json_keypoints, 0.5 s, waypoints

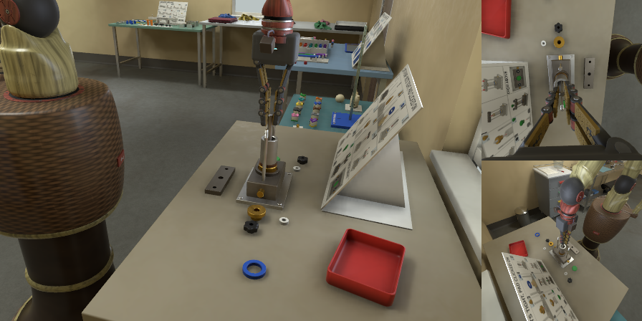R 592 -138 991, 0 0 -100, -96 28 0, 10. Base. Camera 495 -913 1263, 4 89 -44, 100 -3 3
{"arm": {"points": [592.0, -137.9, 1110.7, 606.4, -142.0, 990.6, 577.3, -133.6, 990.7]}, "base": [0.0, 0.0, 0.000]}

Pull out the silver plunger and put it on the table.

{"arm": {"points": [591.8, -137.6, 1135.7, 601.7, -140.6, 1015.7, 582.0, -135.0, 1015.6]}, "base": [-0.4, 0.5, 0.000]}
